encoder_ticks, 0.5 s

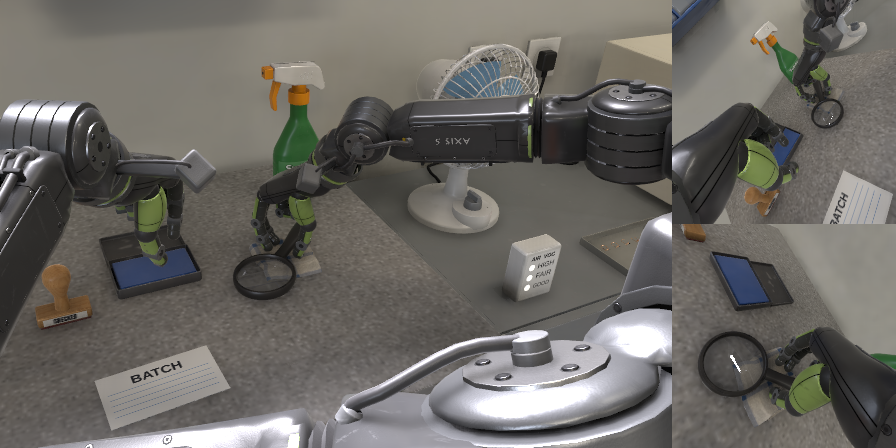R joints 83 -3 -98 43 -100 43 -163, 649 83 23, 1 0 -100, 82 57 1, 29, tips 15 25 124, 24 69 125, 6 69 125, -10 41 63, -22 40 57. L joints 57 62 -47 102 81 -59 -4, 538 267 142, 14 -11 -98, -80 57 -18, 13, tips 15 -27 124, 15 -66 125, 6 -44 74, -10 -40 66, -22 -39 59. Torso joints 427. Camera -58 380 531, 75 -40 -52, -45 -89 4
2990,2019,931,2540,911,2535,195,29,15,25,124,24,69,125,6,69,125,-10,41,63,-22,40,57,2700,2755,1518,3208,2969,1378,2007,13,15,-27,124,15,-66,125,6,-44,74,-10,-40,66,-22,-39,59,427

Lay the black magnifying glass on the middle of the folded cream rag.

3000,2023,934,2550,913,2544,199,27,15,25,124,24,69,126,6,69,125,-10,40,66,-21,39,60,2700,2755,1518,3208,2969,1378,2008,13,15,-27,124,14,-66,125,6,-44,75,-10,-40,66,-21,-40,59,427
